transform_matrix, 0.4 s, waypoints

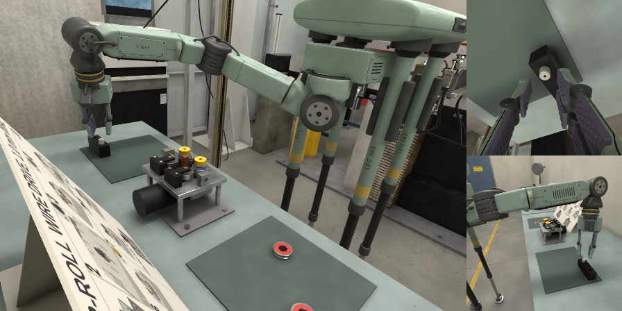R 757 -332 89, -12 -24 -96, 89 -45 1, 30. Base. Camera 958 459 390, -60 -68 -43, -77 63 9
matrix: 0.440 0.891 -0.116 0.757 0.858 -0.455 -0.239 -0.332 -0.265 0.006 -0.964 0.089; gripper: 0.030
base: 0.000 0.000 0.000

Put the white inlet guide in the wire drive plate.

matrix: 0.433 0.893 -0.121 0.757 0.861 -0.449 -0.239 -0.332 -0.268 -0.001 -0.963 0.060; gripper: 0.022
